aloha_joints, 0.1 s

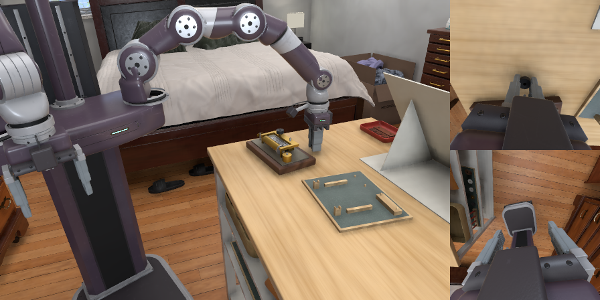R joints -15 3 27 119 0 31 15, 336 -112 185, 0 0 -100, 0 -100 0, 94. L joints 61 59 20 57 0 43 0, 305 637 21, 0 0 -100, 87 -49 0, 22. Torso joints 702. Base. Camera 925 -123 505, -75 49 -45, 58 81 -7
[1.070, 1.038, 0.355, 0.994, -0.001, 0.755, -0.005, 0.24, -0.265, 0.050, 0.479, 2.080, 0.000, 0.534, 0.265, 1.00, 0.702, 0.000, 0.000, 0.000]

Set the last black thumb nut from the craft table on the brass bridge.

[1.070, 1.013, 0.352, 1.006, -0.001, 0.774, -0.004, 0.13, -0.265, 0.050, 0.479, 2.080, 0.000, 0.534, 0.265, 1.00, 0.702, 0.000, 0.000, 0.000]
